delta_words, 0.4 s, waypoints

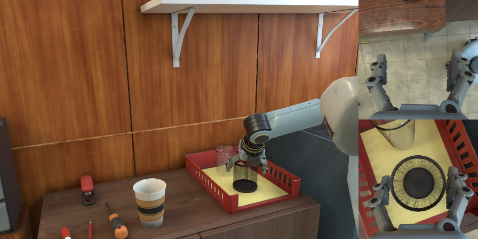R 206 418 916, -1 79 61, 100 -1 3, 97. L -379 348 190, -14 90 41, 97 4 24, 104. Camera 489, -1 25 97, 100 3 0

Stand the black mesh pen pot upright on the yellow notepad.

R up 4 near 5 tipaway 0 open 7 L right 0 tipaway 0
